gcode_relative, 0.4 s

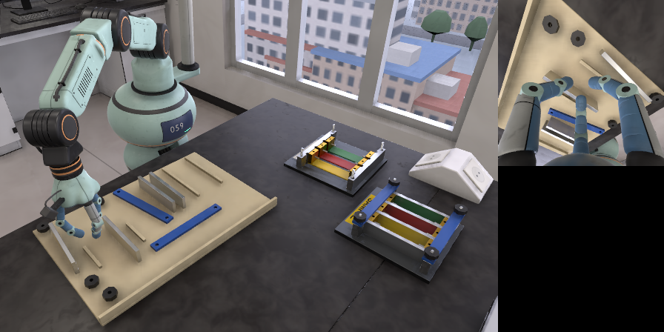R 448 -538 117, 11 0 -99, -99 -4 -11, 27, tips 0 -22 146, 18 11 146, -19 11 146. Base. Camera 1128 -770 733, -54 61 -58, 75 66 0

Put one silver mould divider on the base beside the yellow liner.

G91 G1 X-13.1 Y-6.7 Z7.8 A0.0 B0.9 C11.5 S27.2
